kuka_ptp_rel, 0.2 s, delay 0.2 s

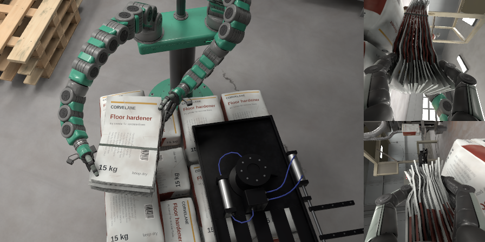R joints 30 25 7 12 -83 -21 -125, 910 -562 927, 94 33 -11, -10 -4 -99, 34, tips 0 -21 143, 12 29 147, -12 31 146. L joints -37 15 24 30 133 21 -20, 669 -248 954, 65 -76 -2, 1 -1 100, 91, tips 0 38 148, 12 -65 149, -12 -76 144. Camera 1551 -365 2250, -53 13 -84, 22 98 1

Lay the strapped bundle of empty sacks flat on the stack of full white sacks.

R: PTP_REL {A1 -0.12, A2 0.83, A3 0.48, A4 -0.33, A5 0.32, A6 -0.39, A7 -1.08}
R: GRIP(18.8)
L: PTP_REL {A1 -1.00, A2 0.98, A3 -0.79, A4 -0.08, A5 1.42, A6 1.09, A7 0.37}
L: GRIP(71.4)
L: SET_thumb({thumb_x 0.0, thumb_y -2.0, thumb_z -0.9})
L: SET_index({index_x 0.0, index_y 1.4, index_z -0.7})
L: SET_middle({middle_x 0.0, middle_y 3.3, middle_z 0.9})
